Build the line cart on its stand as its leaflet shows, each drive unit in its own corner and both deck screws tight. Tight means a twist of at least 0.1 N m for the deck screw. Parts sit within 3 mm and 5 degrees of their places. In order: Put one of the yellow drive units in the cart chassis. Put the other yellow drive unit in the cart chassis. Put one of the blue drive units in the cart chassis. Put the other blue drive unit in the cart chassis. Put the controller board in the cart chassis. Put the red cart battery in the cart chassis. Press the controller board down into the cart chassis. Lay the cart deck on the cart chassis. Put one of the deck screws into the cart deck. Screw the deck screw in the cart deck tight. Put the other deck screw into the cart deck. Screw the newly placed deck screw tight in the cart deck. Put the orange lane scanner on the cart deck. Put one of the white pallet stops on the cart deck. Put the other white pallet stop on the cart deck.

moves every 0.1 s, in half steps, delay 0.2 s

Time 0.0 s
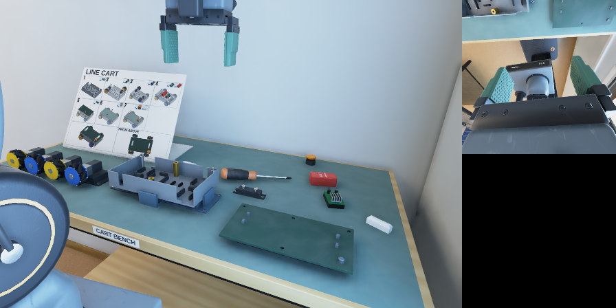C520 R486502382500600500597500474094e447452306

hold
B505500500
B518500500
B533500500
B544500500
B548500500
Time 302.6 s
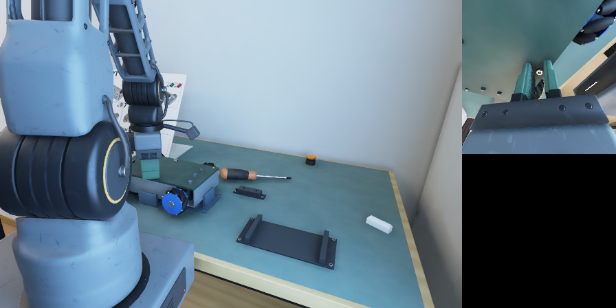C520 R455567407500600502547502412018e454453350

R500500500498384498500
R500500500498384498500
R500500500500384498500
R500500500500384498500
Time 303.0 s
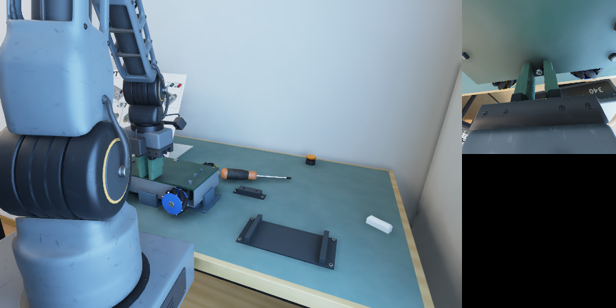C520 R455567407500600501598501482018e454454351

R500500500500408498500
R500500500500456500500
hold
hold
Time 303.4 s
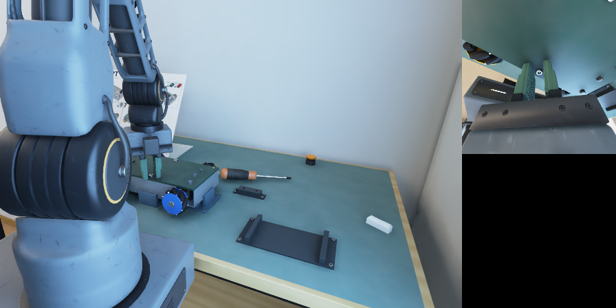C520 R455567407500600501590500544018e454454351

hold
hold
R502500500500500500494
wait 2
R500500500500500500495
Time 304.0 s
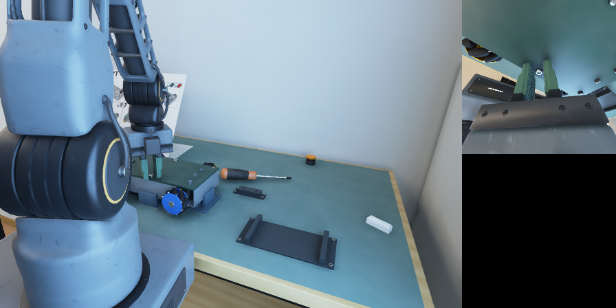C520 R455567407500600501590500544014e454454351

R500500500500500500496
hold
hold
R500500500500500500497
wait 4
R500500500500518500500
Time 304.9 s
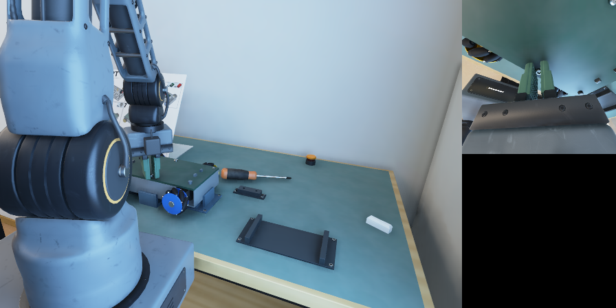C520 R455567407500600501590500544009e454454351

R500500500500550500500
R500500500500572500500
R500500500500578502500
R500500500500576502500
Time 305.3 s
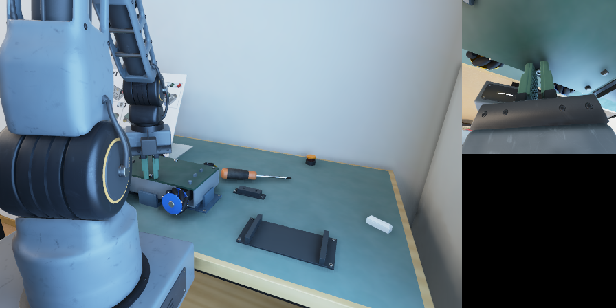C520 R455567407500600501599500513009e454454351

R500500500500576502500
R500500500500578500500
R500500500500578500500
R500500500502578502500
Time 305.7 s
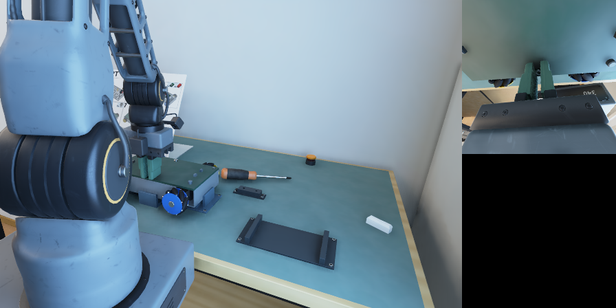C520 R455567407500600501589501455009e454454351

R500500500502578502500
R500500500500578502497
R500500500500578502500
R500500500500578500500
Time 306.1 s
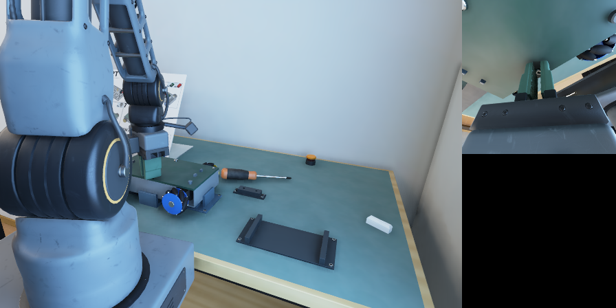C520 R455567407500600502548502412009e454454350

R500500500500574500500
R500500500500556502500
R500500500500536502500
R500500500500528500500
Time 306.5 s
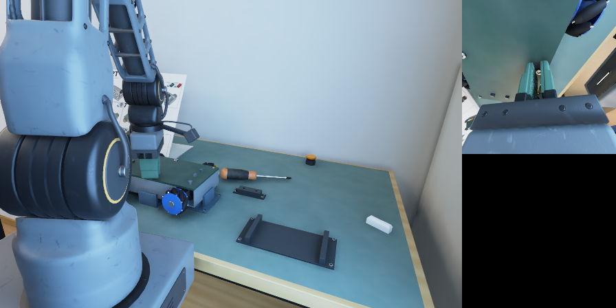C520 R455567407500600502498502400009e454454350

R500500500502524500500
R500500500502536500500
R500500500500558500500
R500500500500572502500
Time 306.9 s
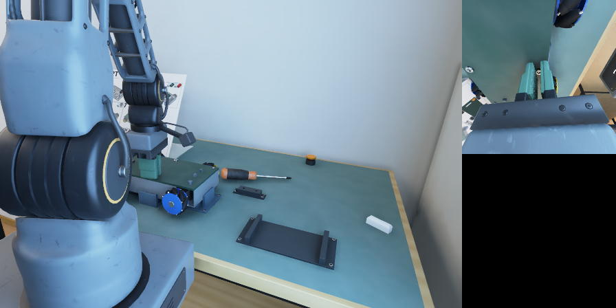C520 R455567407500600502474502404009e454453350

R500500500500474500500
hold
hold
hold
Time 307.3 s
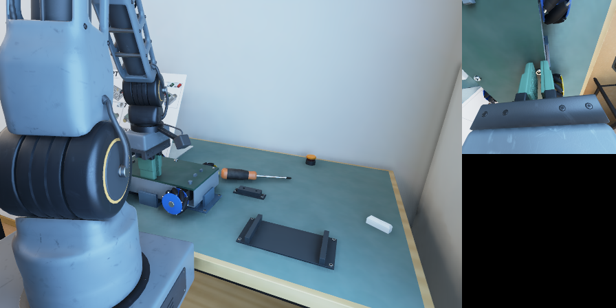C520 R455567407500600502471502404009e454453350

hold
R500500500500500500508
hold
hold
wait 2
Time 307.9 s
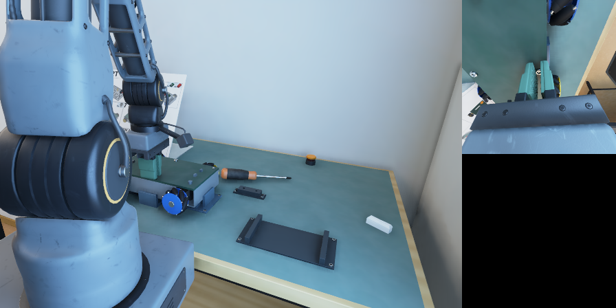C520 R455567407500600502473502404017e454453350

hold
R500500500500476500500
R500500500500430500500
R500500500500400498500
R500500500500394498500
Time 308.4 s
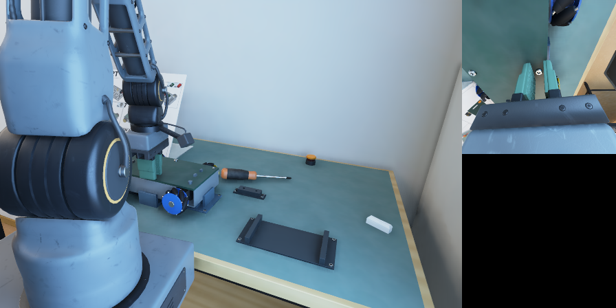C520 R455567407500600502488502401017e454453350

R500500500500392498500
R502500500500416498500
R502500500498460500500
hold
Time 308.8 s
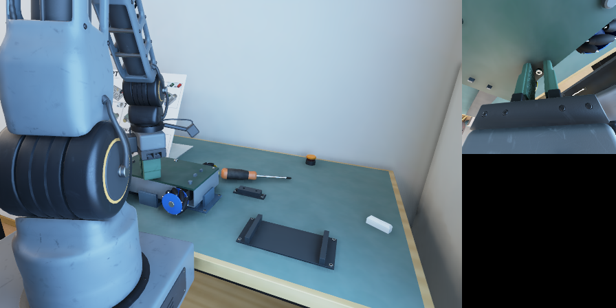C520 R455567407500600502562502422017e454453350

R500500500500500500500
hold
hold
hold
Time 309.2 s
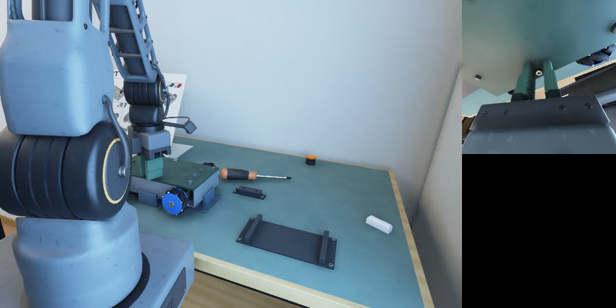C520 R455567407499600502570502428017e454454350

R500500500500500500494
hold
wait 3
R500500500500500500496
hold
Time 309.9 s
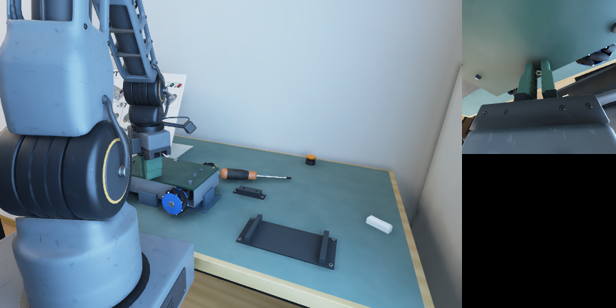C520 R455567407499600502570502428011e454454350

hold
hold
R500500500500500500497
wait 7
R500500500500504500500
R500500500500514500500
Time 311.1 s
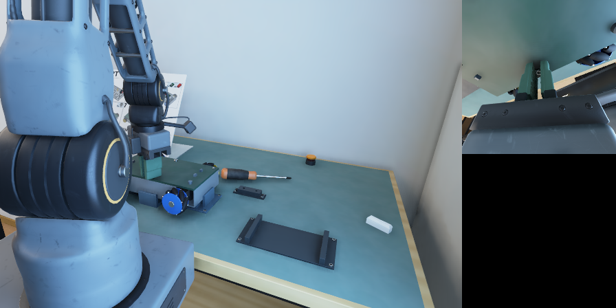C520 R455567407500600502570501428009e454454351

R500500500500520500500
R500500500500522500500
R500500500500522500500
R500500500500520500500
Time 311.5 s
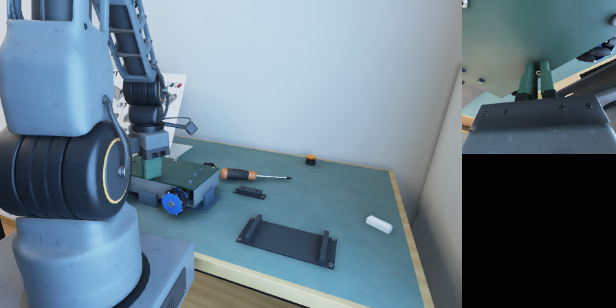C520 R455567407500600502560501420009e454454351

R500500500500520502500
R500500500500522502500
R500500500500522500500
R500500500500518500500
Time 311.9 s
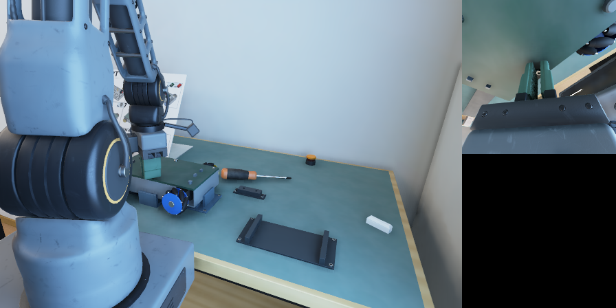C520 R455567407499600501546502411009e454454351

R500500500502512500500
R500500500502508500500
R500500500500508500500
R500500500500498500500
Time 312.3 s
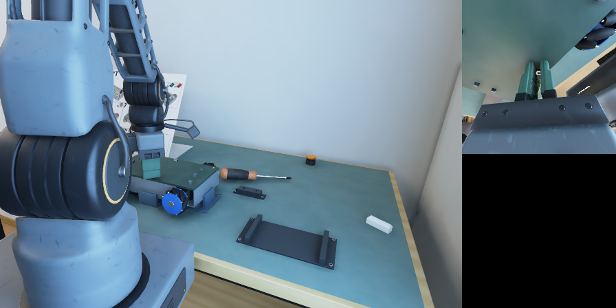C520 R455567407500600502538502407009e454454350

hold
hold
hold
hold
